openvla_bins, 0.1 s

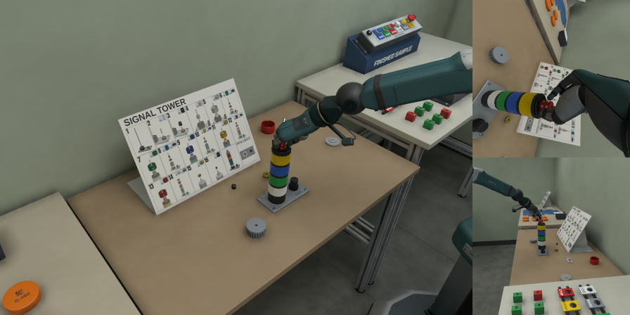R 130 -37 1047, -16 33 93, -96 16 -22, 14, tips 15 27 124, 15 66 125, 7 45 63. Base. Camera 827, 1 -80 -61

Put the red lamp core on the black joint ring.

130 124 121 124 131 133 114 128 124 128 128 132 128 128 128 131 128 128 128
